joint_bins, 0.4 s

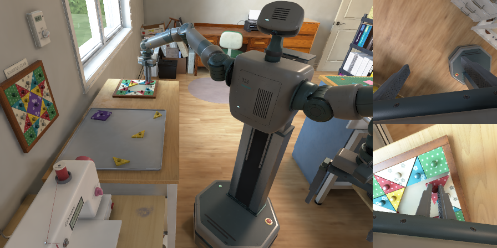R joints 66 119 -104 60 -60 66 96, 7 -931 902, 0 0 -100, -31 95 0, 14. L joints -14 119 20 120 117 -80 36, 440 433 1119, 0 0 -100, 0 -100 0, 128. Torso joints 700. Base. Camera 954 390 1594, -60 -57 -56, -71 70 5

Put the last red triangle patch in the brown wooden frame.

132 125 123 123 130 129 125 14 128 128 128 128 128 128 128 255 128 128 128 128
